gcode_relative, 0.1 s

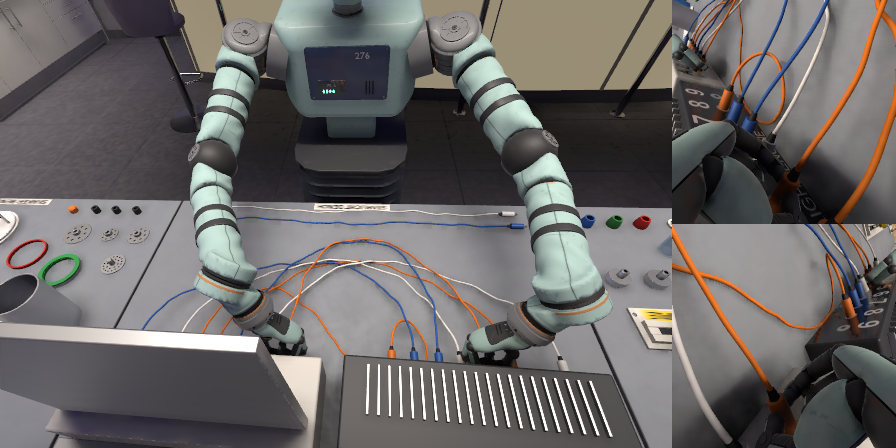R 665 -89 37, 36 -20 -91, 1 98 -21, 2, tips 16 29 90, 15 49 92, 6 38 53. L 658 265 37, 33 17 -93, 1 98 19, 2, tips 14 -28 90, 15 -48 92, 6 -38 53. Base. Camera 858 60 634, -65 -10 -75, -8 99 -6

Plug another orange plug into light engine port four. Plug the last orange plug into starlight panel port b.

T1 G91 G1 X0.0 Y0.0 Z0.0 A0.0 B0.0 C0.0 S0.0
T2 G91 G1 X0.0 Y0.0 Z0.0 A0.0 B0.0 C0.0 S0.0
